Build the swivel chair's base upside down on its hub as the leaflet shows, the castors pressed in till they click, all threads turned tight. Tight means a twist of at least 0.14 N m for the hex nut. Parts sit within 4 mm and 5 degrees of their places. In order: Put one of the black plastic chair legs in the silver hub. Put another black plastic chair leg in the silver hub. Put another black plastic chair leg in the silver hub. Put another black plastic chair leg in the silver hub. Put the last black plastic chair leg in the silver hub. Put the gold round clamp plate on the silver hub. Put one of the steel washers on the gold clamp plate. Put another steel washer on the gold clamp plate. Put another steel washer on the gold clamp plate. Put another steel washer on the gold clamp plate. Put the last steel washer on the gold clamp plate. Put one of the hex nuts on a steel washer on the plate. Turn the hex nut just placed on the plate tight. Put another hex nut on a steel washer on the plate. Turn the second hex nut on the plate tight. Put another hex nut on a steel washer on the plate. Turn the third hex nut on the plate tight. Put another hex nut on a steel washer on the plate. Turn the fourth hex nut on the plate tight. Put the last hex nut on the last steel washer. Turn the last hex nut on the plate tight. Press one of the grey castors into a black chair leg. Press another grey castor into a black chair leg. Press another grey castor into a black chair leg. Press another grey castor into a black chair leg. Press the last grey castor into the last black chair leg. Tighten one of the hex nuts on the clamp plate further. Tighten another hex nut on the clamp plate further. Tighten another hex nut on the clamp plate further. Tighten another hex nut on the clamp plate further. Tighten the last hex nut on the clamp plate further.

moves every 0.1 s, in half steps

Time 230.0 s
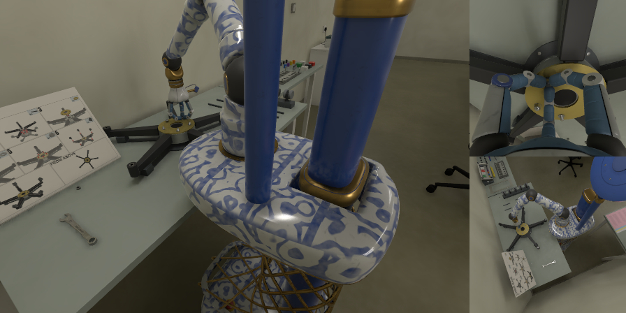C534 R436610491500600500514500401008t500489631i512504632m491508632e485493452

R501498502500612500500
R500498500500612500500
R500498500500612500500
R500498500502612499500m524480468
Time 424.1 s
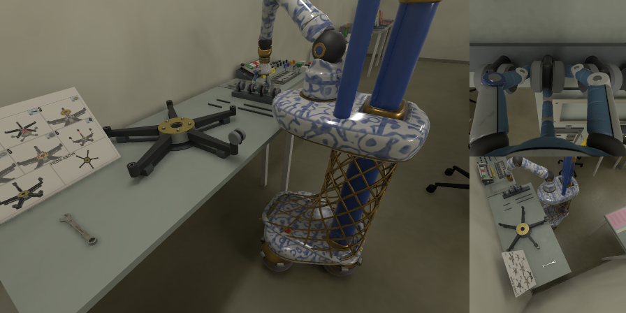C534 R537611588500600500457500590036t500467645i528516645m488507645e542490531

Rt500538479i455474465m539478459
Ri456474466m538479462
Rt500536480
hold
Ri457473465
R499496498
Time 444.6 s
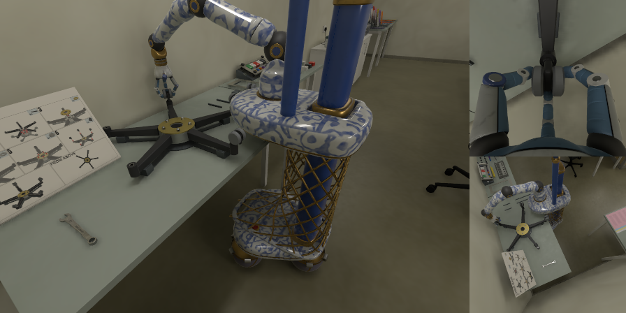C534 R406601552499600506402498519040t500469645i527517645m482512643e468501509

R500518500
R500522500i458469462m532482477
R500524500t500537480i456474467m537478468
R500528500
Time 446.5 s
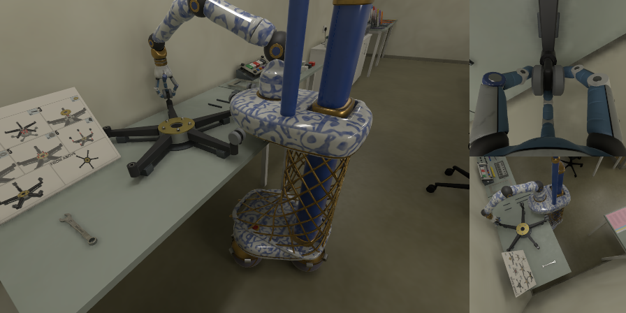C534 R406601552499600506402498519042t500468645i528518646m481512644e468501509

R502492496497500500500t500499499
R503486493494500499500t500499499i501501499m499501499
R504482492492498499500t500495500i504502500m494503500
R503482490492498499500t500491501i507502500m487507501
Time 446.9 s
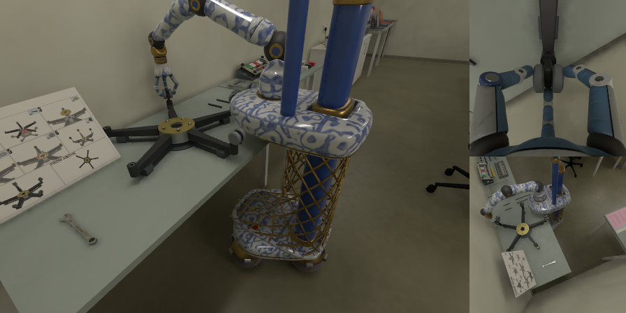C534 R407599551499600502402499518049t500465645i530520646m477514645e469500510

R501488494t500493502m485508502
Rt500498501i503500500m489505501
Ri501500501m496502501
Rt500501500
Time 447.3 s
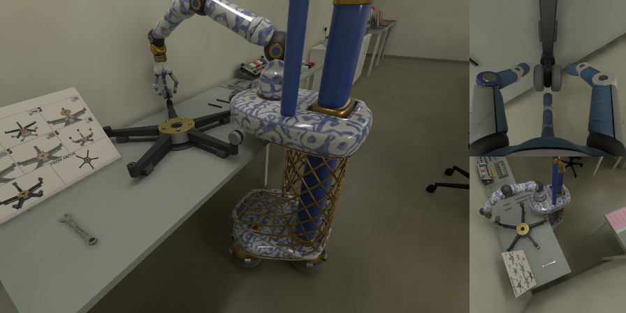C534 R407597550500600500402500518066t500459646i535521646m464521646e469500510

R502498499
R502482499
R506464501500502500500
R529454506500506500500
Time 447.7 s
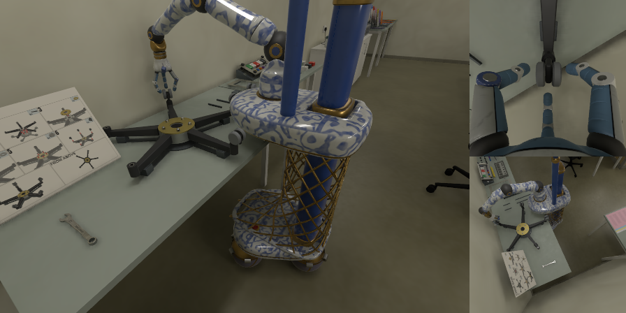C534 R408592550500600500402499519066t500459646i535521647m464521646e470498510

R557452511499510498500e532444490
R583464517499512498500e542436490
R598478521500514500500e548438495
R607490523500516500500
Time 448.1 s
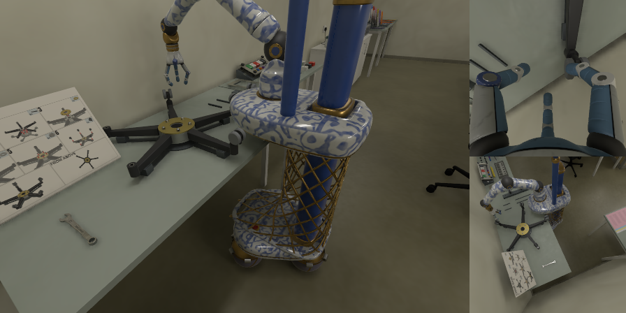C534 R425586554499600501404499528066t500459646i535521647m464521646e479485508

R609496523499516498500
R607500523499514498500
R607502523499514498500
R607502523499514498500
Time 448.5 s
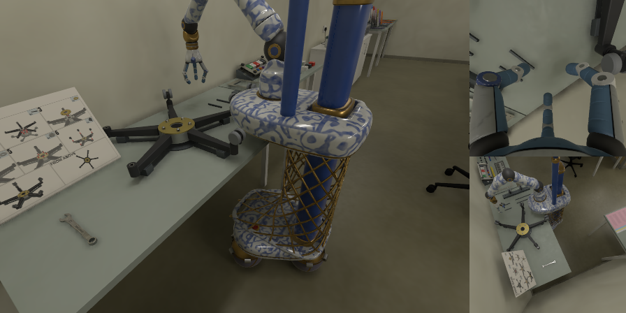C534 R448586559499600500408499538066t500459646i535521647m464521646e490475509

R607502523499514498500
R607502523500516497500
R607504523500516497500
R607504523499514498500
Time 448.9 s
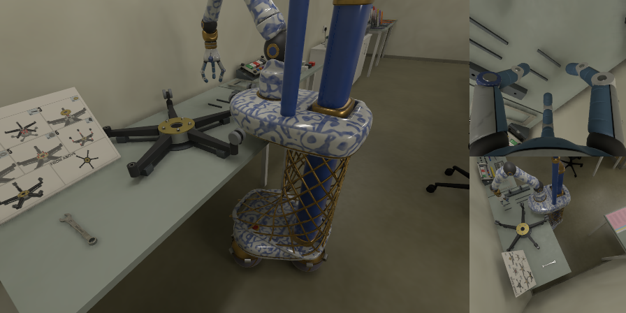C534 R468587563500600500412500547066t500459646i535521647m464521646e500470510

R607502523500514500500
R607502523500516500500
R607502523499516498500
R607502523499514498500
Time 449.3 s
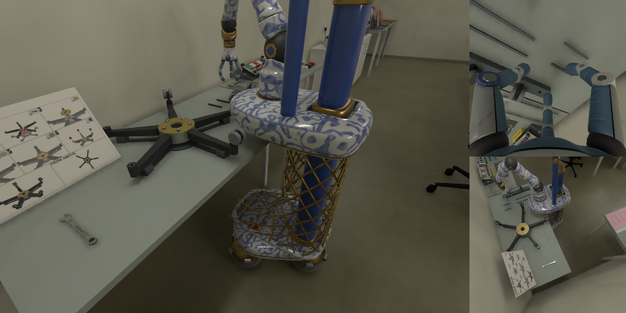C534 R490587568499600500417499556066t500459646i535521647m464521646e509466513

R607504523500514497500
R607504523502514499500
R605502524500516500500
R607502523499516498500
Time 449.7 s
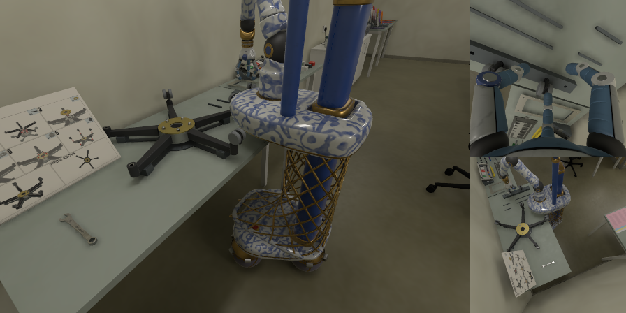C534 R516588574499600500425499566066t500459646i535521647m464521646e517465517

R607504523500514497500
R607506523502514499500e527508528
R607510523500516500500e528512532
R604516522499516498500
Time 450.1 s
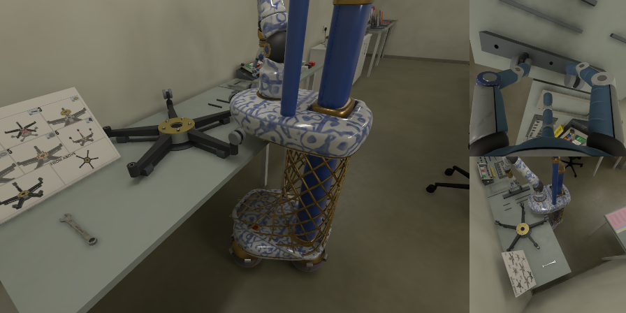C534 R538590578499600500432500574066t500459646i535521647m464521646e524467523

R598524521500514497500
R578536516502512499500
R552546512502510499500
R526546506
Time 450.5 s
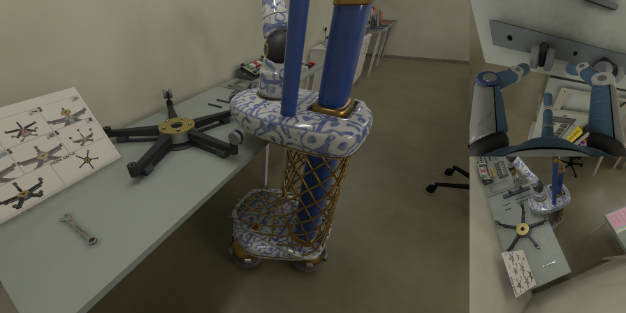C534 R552597581499600500438500578066t500459646i535521647m464521646e530472532

R508536501
R499518498
R497506500
hold
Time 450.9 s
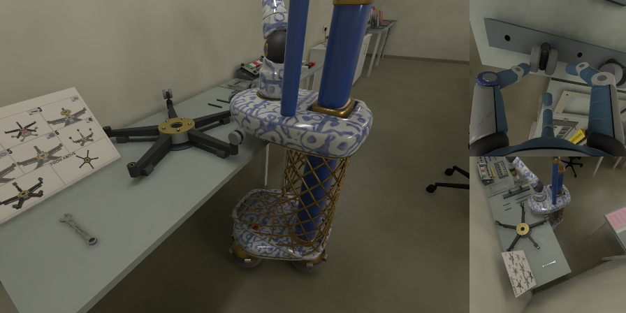C534 R553602582500600500438500579066t500459646i535521647m464521646e531475535

R500500500
R502498499
R500490497500506500500
R499482496500512500500
R501474487500518500500
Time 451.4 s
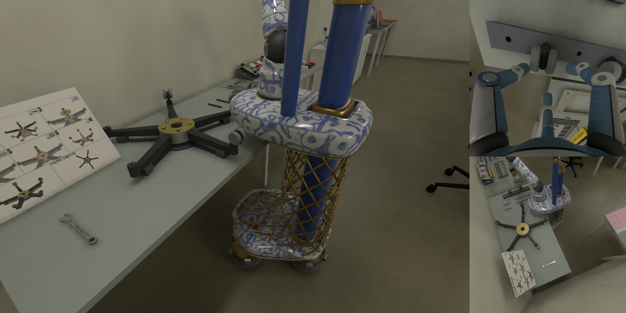C534 R553600581500600500442500581066t500459646i535521647m464521646e531473534

R502472482500524500500
R503488480500522500500
R503510483498518501500
R501524492498510501500
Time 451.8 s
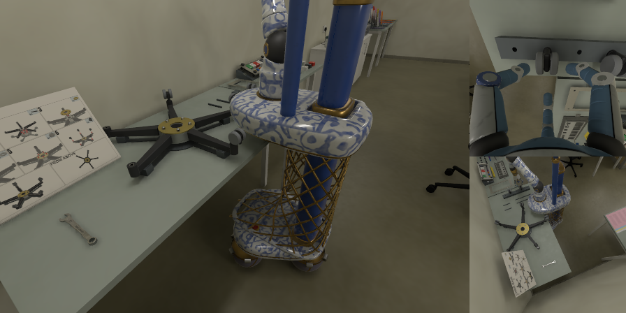C534 R554597577500600500455500589066t500459646i535521647m464521646e530471531

R500526497
R499516498
R499506498
hold
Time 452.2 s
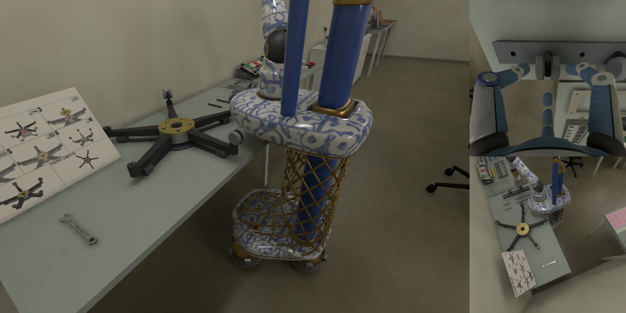C534 R553601577500600500456500590066t500459646i535521647m464521646e530473533

hold
R500512500
R500524500
R501536502500502500500
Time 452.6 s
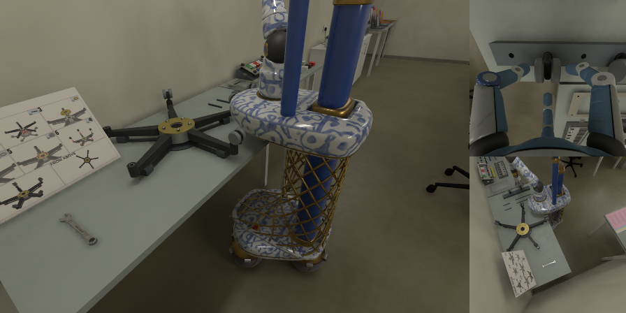C534 R553604577500600500456500590066t500459646i535521647m464521646e531474535

R502542499t500502500i498498499m502499500
R502536499t500504500i495496499m505497500
R500524500t500516496i479488493m520488494
R500512500t500501500i499499500m501499500
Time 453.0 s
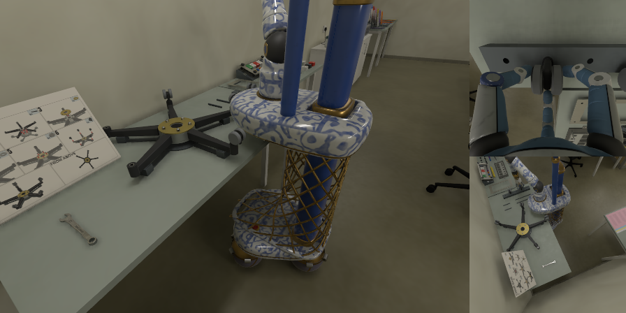C534 R553611577499600500457500590047t500466645i527517645m475514644e532478540

Rt500498501m497501501
Ri506502503
Rt500501501i502501501m502499501
Rt500504500
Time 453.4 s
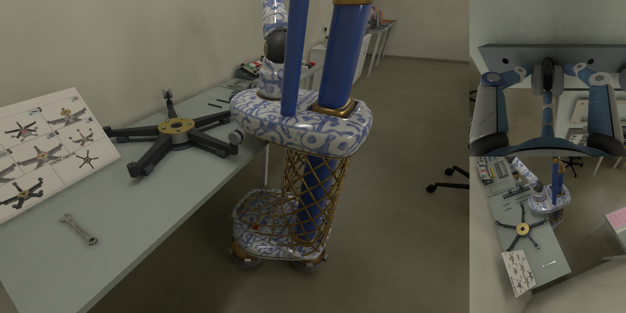C534 R554612577500600500457500590056t500464647i532519647m470517647e532479540

Rt500505500
Rt500505500m504498500
Rt500505500m504498500
Rt500499500m504498500
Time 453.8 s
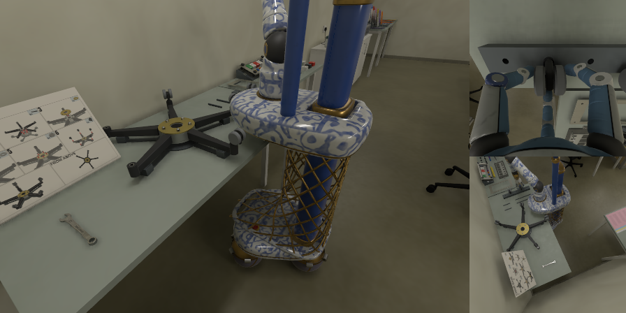C534 R554611577500600500457500590049t500469647i532519647m475515647e532479540

Rt500499500m504497500
Rt500509498i491494498m509495497
Rt500526490i471483487m527484484
Rt500538479i457474470m539477467
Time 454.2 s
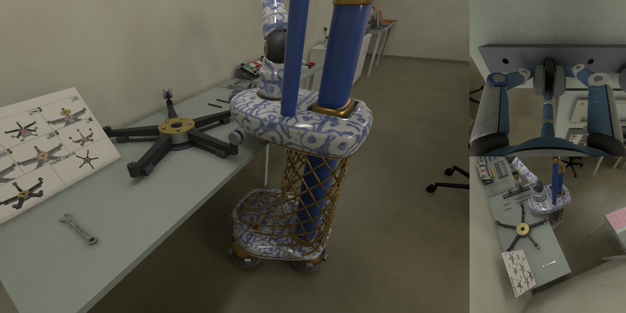C534 R554612577500600500457500590041t500470647i529518646m481511645e532479540

Rt500541475i454472464m540476463
Rt500540475i455472465m538477466
hold
Ri456471465m537477467
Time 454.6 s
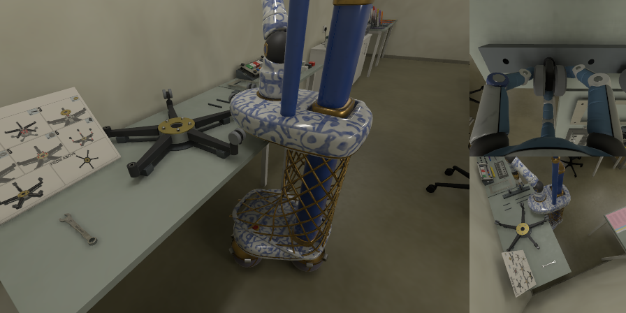C534 R554612577500600500457500590039t500472646i528519646m483511644e532479540

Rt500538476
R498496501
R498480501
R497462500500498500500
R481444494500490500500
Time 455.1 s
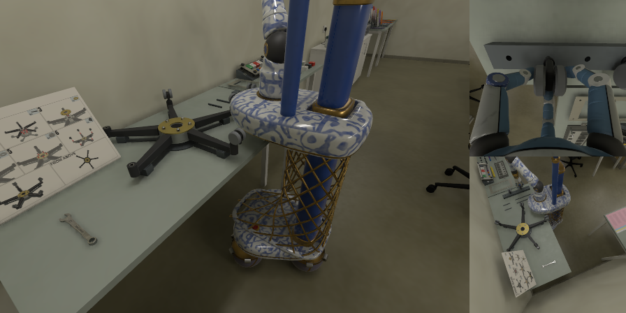C534 R554608577500600500456500590039t500472645i528519646m483511644e531477538

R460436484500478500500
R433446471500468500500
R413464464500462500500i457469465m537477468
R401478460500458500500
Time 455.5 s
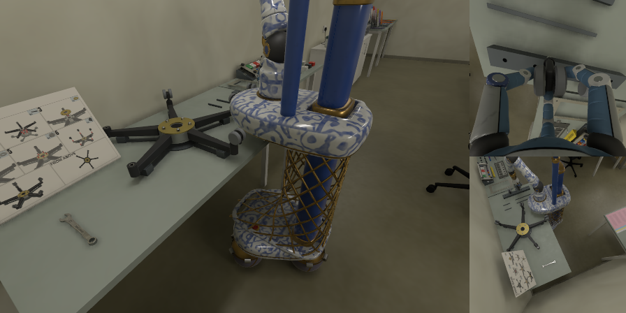C534 R541597572500600500438500579039t500472645i528519646m483511644e526468525

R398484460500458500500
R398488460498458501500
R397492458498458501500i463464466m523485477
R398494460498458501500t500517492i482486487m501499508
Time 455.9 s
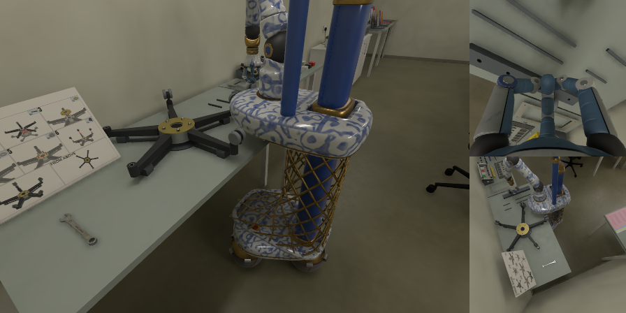C534 R519594563500600501417500556004t500495634i501505632m517490615e520464516

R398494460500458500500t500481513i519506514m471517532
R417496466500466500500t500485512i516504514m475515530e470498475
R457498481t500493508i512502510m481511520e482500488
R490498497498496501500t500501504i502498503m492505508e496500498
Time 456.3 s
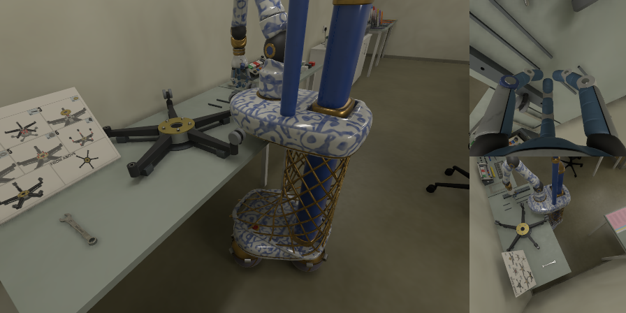C534 R503593556501600501407500535010t500484647i514509646m495503646e514463511

Rt500466505i497497501m501499502
R501500502t500446499i496497500
Rt500459496i495497500
Rt500488495i495497500
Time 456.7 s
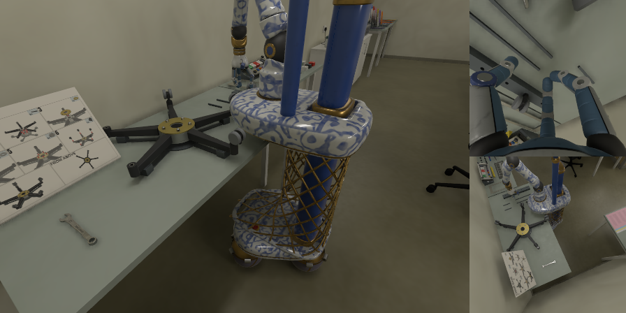C534 R503593557500600500407500536036t500438648i510506647m496502647e514463511

Rt500506498i495497500
Rt500509499i494497499
Rt500507500i494497499
Rt500505500i495497499
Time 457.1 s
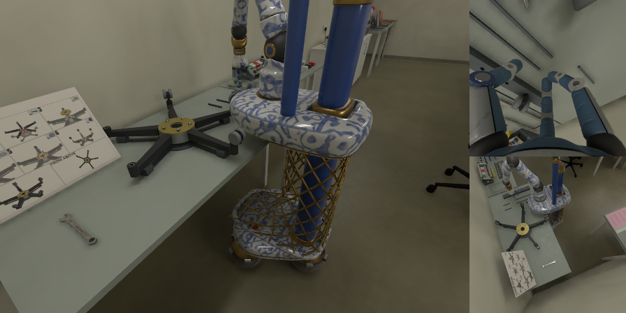C534 R503593557500600500407500536028t500448647i507504648m495501647e514463511

Rt500505500m502501499
Rt500505500
Rt500505500
Rt500505500
